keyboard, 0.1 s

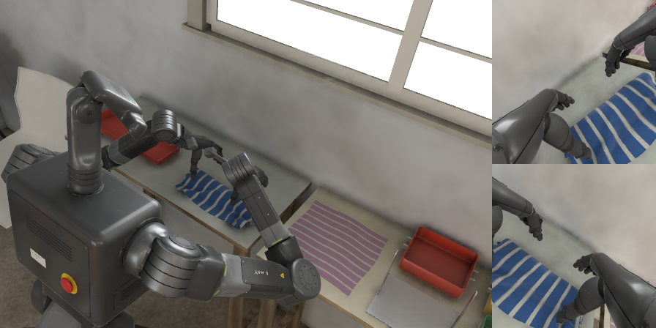R 53 905 960, -12 99 12, 54 -3 84, 92, tips 15 -7 125, 21 100 125, 4 100 125, -12 101 121, -28 100 105. L -60 908 1060, 15 99 -8, -75 6 -65, 92, tips 15 7 124, 21 -101 126, 4 -101 126, -12 -100 122, -28 -100 105. Base. Camera 1757, 4 64 77, 100 -7 0

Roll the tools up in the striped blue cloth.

R> f2 w1 e1 x1 L> d1 f2 s1 k1
